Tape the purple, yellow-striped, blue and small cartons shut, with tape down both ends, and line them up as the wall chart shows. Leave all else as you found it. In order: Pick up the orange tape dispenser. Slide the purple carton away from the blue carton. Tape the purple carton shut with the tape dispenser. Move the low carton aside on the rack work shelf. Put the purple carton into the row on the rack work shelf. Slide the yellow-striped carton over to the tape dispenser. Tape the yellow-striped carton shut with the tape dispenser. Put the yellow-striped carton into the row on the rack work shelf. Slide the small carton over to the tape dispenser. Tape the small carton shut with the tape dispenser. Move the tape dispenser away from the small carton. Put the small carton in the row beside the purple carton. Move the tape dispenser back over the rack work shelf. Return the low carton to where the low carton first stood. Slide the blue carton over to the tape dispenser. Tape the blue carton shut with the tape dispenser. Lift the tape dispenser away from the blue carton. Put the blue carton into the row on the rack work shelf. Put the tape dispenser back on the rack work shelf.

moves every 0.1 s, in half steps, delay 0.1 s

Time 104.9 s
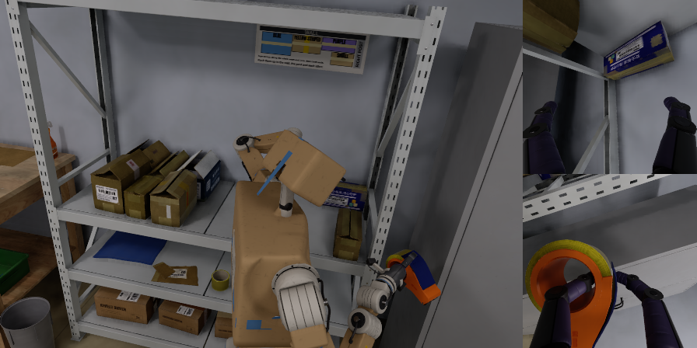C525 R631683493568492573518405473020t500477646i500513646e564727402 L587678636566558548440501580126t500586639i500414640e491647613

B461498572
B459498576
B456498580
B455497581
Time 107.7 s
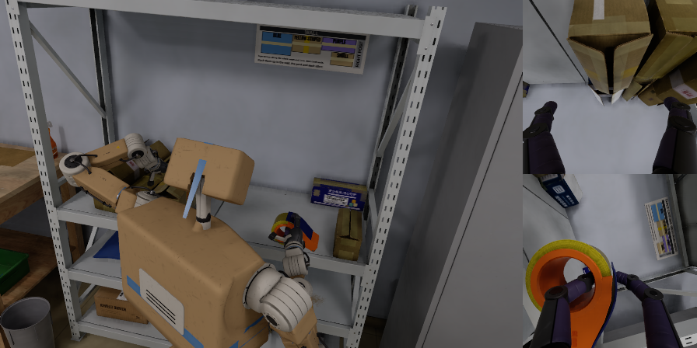C525 R542683538501492600532405492020t500477646i500513646e553727425 L412684614515565575402501519126t500586639i500414640e358645534

L498522498490500503500e509484507
L501512496494500501500e507488507
L501504496
hold
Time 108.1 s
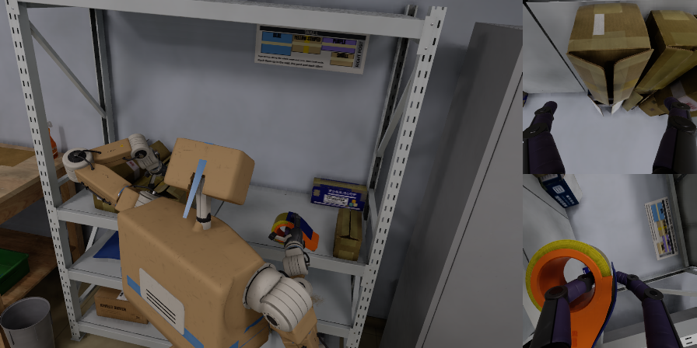C525 R542683538501492600532405492020t500477646i500513646e553727425 L412689614513570570402500518126t500586639i500414640e359641535

hold
hold
L509520538500500502500
L518546575
L520560575
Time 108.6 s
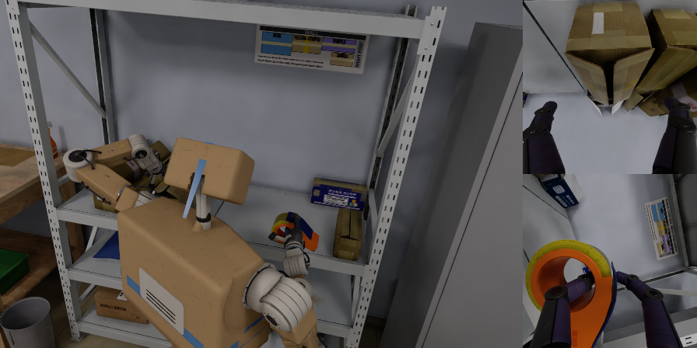C525 R542683537502492600532405492020t500477646i500513646e553727425 L413691617513570570402500519126t500586639i500414640e361642538

L513562552
L508560527
L503554510
L497540504
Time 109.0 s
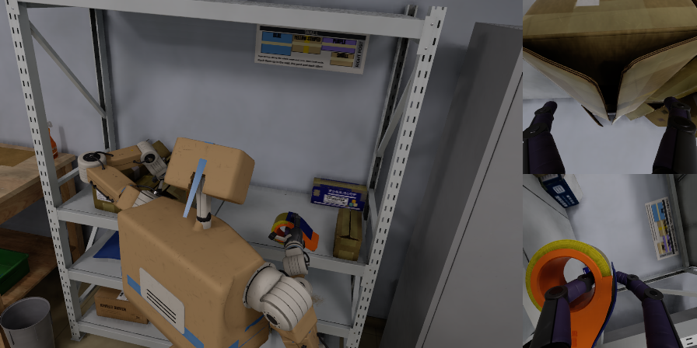C525 R542683538501492600532405492020t500477646i500513646e553727425 L416704629513571569402500519126t500586639i500414640e365648547

L494518501
Rt500529487i500464478
hold
hold
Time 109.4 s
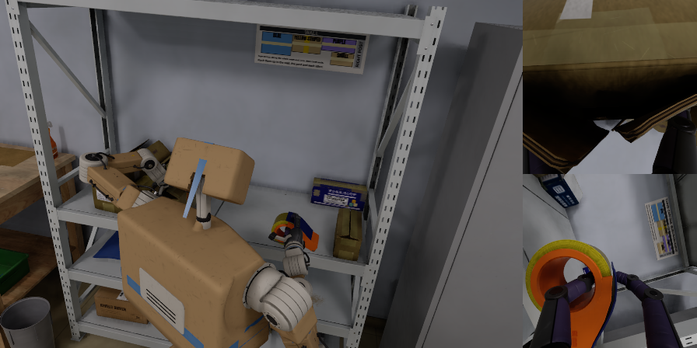C525 R542683538501492600532405492020t500477646i500513646e553727425 L415710630513570570402500518126t500586639i500414640e365649547

Lt500496503i500506504
hold
Lt500496503i500507504
Lt500496503i500507504
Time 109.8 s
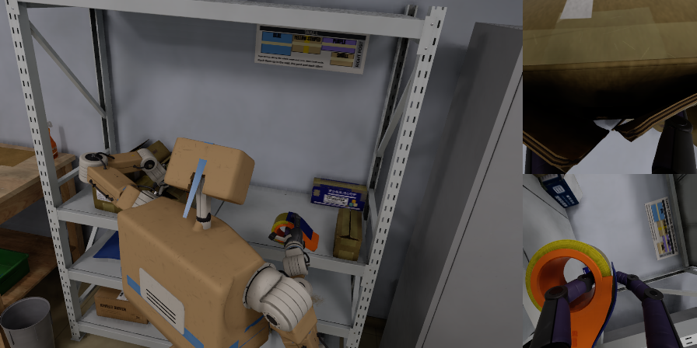C525 R542683538501492600532405492020t500477646i500513646e553727425 L415710630513570570402500518126t500583641i500419643e365649547

Lt500496503i500502501
Lt500496501i500509503
Lt500485505i500527508
Lt500474507i500545508
Lt500471507i500548506
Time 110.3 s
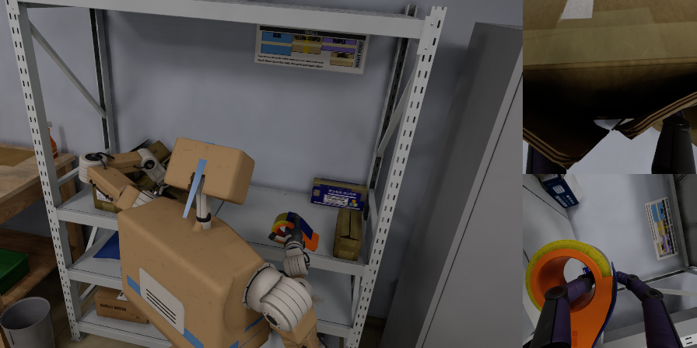C525 R542683538501492600532405492020t500477646i500513646e553727425 L415710630513570570402500518126t500579643i500424645e365649547

Lt500467508i500551506
hold
hold
L500500498t500469507
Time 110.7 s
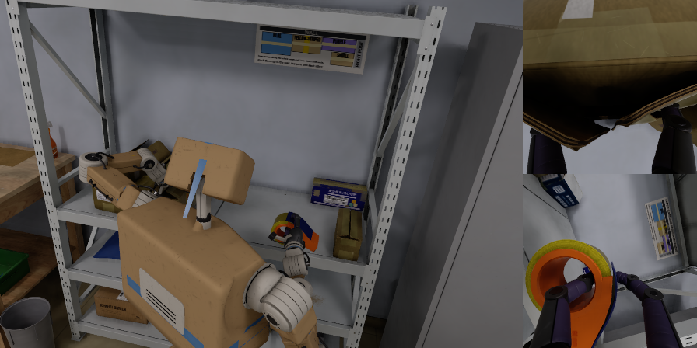C525 R542683538501492600532405492020t500477646i500513646e552727425 L415710630513570570402500518126t500575644i500428646e365649547

hold
hold
hold
hold
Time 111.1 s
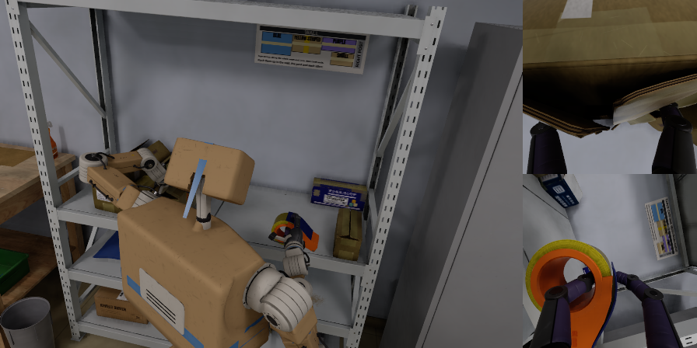C525 R542683538501492600532405492020t500477646i500513646e552727425 L415710630513570570402499518126t500575645i500427646e365649547

L535502483500526498500
L569502467500552498500
L584502459498562500500
L587506453496564499500
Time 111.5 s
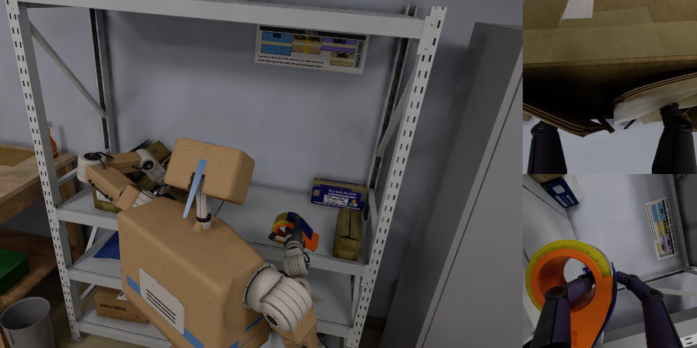C525 R542683538501492600532405492020t500477646i500513646e553727425 L421709628524570567406499535126t500577644i500429647e364648546

L594512446496566497500i500548503
L597518441495564495500
L597522441491562495500t500461512i500544501
L597524441487562492500
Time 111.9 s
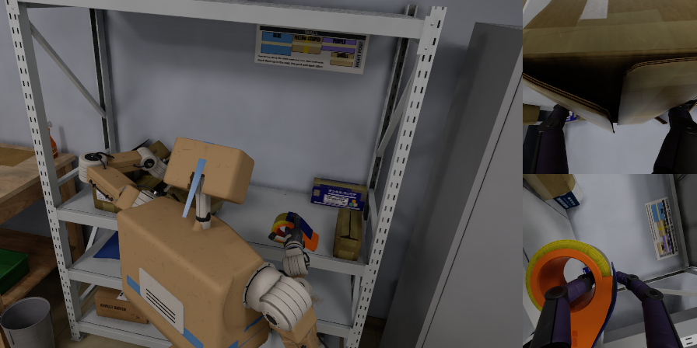C525 R542683538501492600532405492020t500477646i500513646e553727424 L439707622550570552433493574126t500587638i500439650e365649548

L593526440483558490500
L591526442483556490500
L591518454487556492500
L587514466491556495500
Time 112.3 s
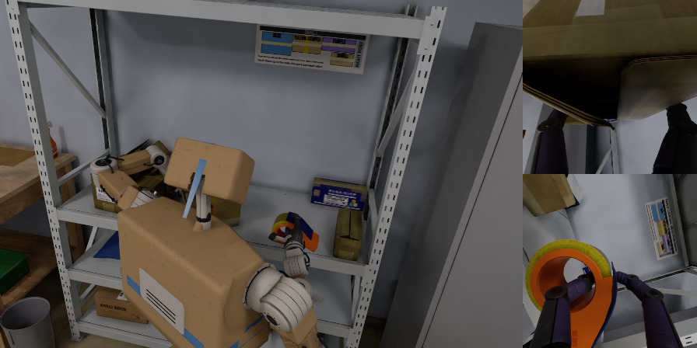C525 R542683537501492600532405492020t500477646i500513646e553727424 L458708611567571522473496596126t500583641i500436649e373659557

L558510486496536497500t500467509
L526508504
L507506505
hold
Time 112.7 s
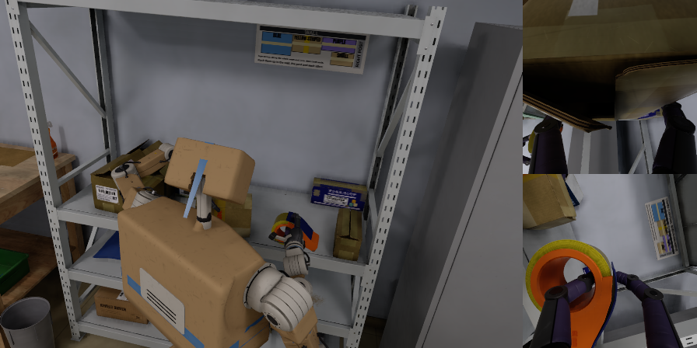C525 R542683538501492600532405492020t500477646i500513646e552727425 L469709608571570500500501600126t500579643i500432648e387667567

Lt500470508i500550503
hold
L502506498500500500500t500478507i500538505
L502506498t500493503i500513504
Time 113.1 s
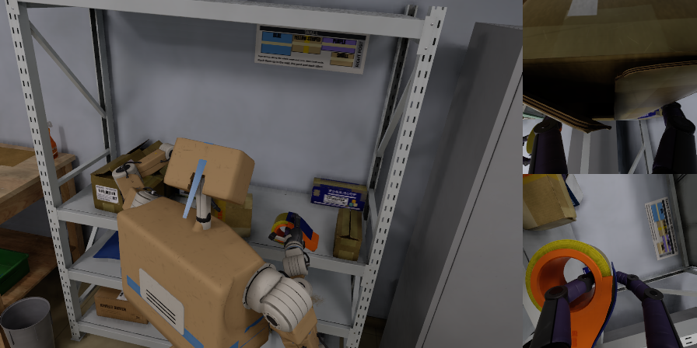C525 R542683537501492600532405492020t500477646i500513646e552727425 L470709609571570500499500600126t500579643i500431648e387667567

Lt500501500i500499500
Lt500503499i500498500
Lt500504498i500497499
Lt500512491i500485491
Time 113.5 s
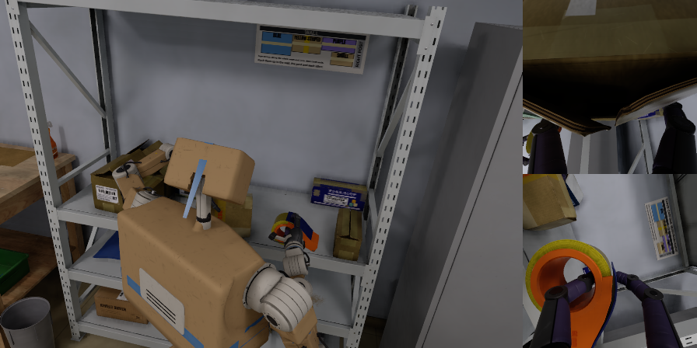C525 R542683538501492600532405492020t500477646i500513646e552727425 L470709609571570500499501600126t500582642i500426646e387667567

L501502496t500512490i500483488
Lt500508494i500483488
Lt500501500i500493495
Lt500497503i500499500
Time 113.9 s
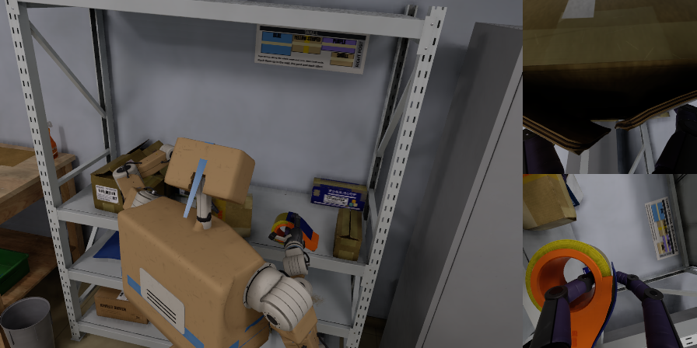C525 R542683538501492600532405492020t500477646i500513646e552727425 L470710609571570500499501600126t500594633i500411636e387667567

L501490496i500502502
L501460496i500502502
L501426496t500499501e513470510
L501410496e515456508
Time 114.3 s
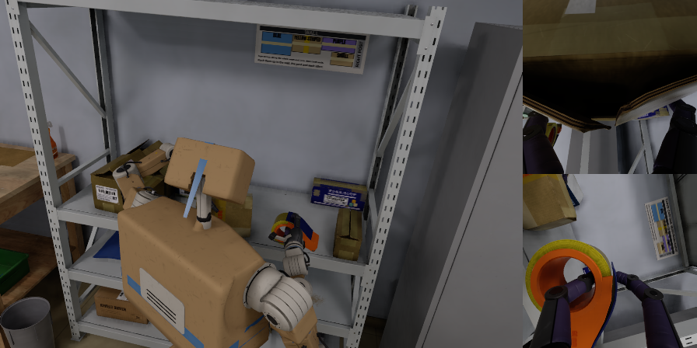C525 R542683538501492600532405492020t500477646i500513646e552727425 L470707609571570500499501600126t500591636i500410636e388667567

L499414494e515456510
L499446494e513474508
L501478496e509490507
Rt500529486i500464479
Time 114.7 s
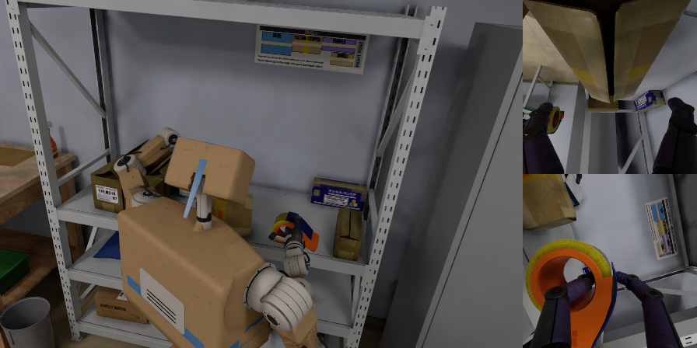C525 R542683537502492600532405492020t500477646i500513646e552727425 L470691609571570500499500600126t500590636i500410637e389658569

hold
R505492495502500502500 L507496491t500492505i500507505
R525472493505500511500 L547490470501506496500t500486509i500513509e511496506
R548452490507502521500 L588484447501512494500t500486508i500513508e527490512
